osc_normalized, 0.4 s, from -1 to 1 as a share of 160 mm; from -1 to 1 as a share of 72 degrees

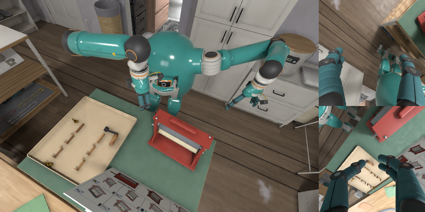R 429 -42 301, 1 0 -100, 83 56 0, 29, tips 0 -24 145, 12 22 147, -12 23 146. L 240 420 182, 0 0 -100, 42 -91 0, 126, tips 0 75 145, 12 -74 147, -12 -74 147. Base. Camera 777 82 782, -58 -9 -81, -21 98 5

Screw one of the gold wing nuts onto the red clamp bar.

[0.006, -0.296, -0.085, -0.001, 0.001, 0.217, 0.54, 0.000, 0.000, 0.000, 0.000, 0.000, 0.000, 0.000, 0.000, 0.000, 0.000, 0.000, 0.000, 0.000, 0.000, 0.000, -1.00, 0.000, 0.000, 0.000, 0.000, 0.000, 0.000, 0.000, 0.000, 0.000, 0.000, 0.000, 0.000]
